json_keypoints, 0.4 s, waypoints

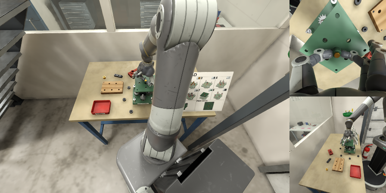R 461 -229 161, 6 1 -100, 98 18 6, 19, tips 0 -25 158, 30 96 176, 0 17 160, -30 95 176. Base. Head -36 55. Camera -1 115 796, 46 -34 -82, -59 -81 0
{"arm": {"points": [453.2, -230.3, 280.4, 441.8, -232.7, 159.4, 479.8, -225.6, 161.9], "thumb": [0.0, -24.7, 157.5], "index": [30.3, 95.8, 175.8], "middle": [0.0, 17.3, 159.5], "ring": [-30.3, 94.7, 176.2]}, "base": [0.0, 0.0, 0.000], "head": [-0.629, 0.960]}

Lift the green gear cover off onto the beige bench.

{"arm": {"points": [490.7, -324.0, 283.2, 487.2, -324.8, 162.7, 509.4, -320.7, 164.1], "thumb": [0.0, -5.4, 146.9], "index": [30.3, 95.6, 175.9], "middle": [0.0, -12.7, 140.0], "ring": [-30.3, 94.3, 176.4]}}
